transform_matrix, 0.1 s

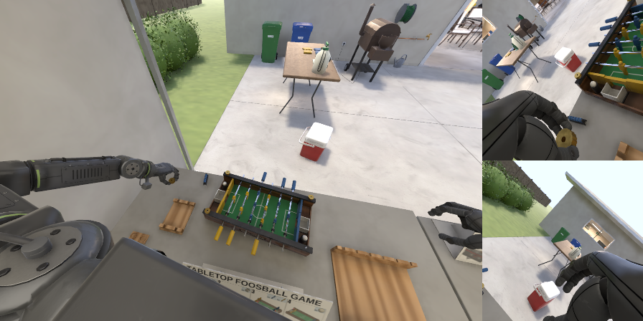R 426 -361 436, 38 14 -91, 86 32 41, 38, tips 12 14 105, 20 64 105, 5 65 105, -8 34 56, -18 33 50. L 386 454 241, 0 1 -100, -94 33 0, 18, tips 13 -25 104, 20 -55 104, 5 -56 105, -8 -35 49, -18 -34 45. Base. Camera 124 29 821, 62 24 -75, 36 -93 0
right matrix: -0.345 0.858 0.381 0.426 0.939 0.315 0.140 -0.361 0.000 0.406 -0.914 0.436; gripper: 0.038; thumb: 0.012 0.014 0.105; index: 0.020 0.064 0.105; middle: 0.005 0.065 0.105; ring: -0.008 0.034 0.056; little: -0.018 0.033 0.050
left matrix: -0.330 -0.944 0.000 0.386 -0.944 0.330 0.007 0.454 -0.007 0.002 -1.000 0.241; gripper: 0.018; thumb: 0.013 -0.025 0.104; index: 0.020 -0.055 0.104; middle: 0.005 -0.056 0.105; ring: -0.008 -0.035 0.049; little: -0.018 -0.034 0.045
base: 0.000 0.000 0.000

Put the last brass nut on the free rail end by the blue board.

right matrix: -0.346 0.858 0.381 0.426 0.938 0.315 0.142 -0.361 0.002 0.407 -0.914 0.436; gripper: 0.037; middle: 0.005 0.064 0.105; ring: -0.008 0.034 0.055; little: -0.017 0.033 0.050
left matrix: -0.497 -0.868 0.003 0.385 -0.868 0.497 -0.001 0.359 0.000 -0.003 -1.000 0.235; gripper: 0.002; thumb: 0.014 -0.040 0.100; index: 0.019 -0.049 0.104; middle: 0.005 -0.047 0.102; ring: -0.008 -0.035 0.048; little: -0.017 -0.035 0.044
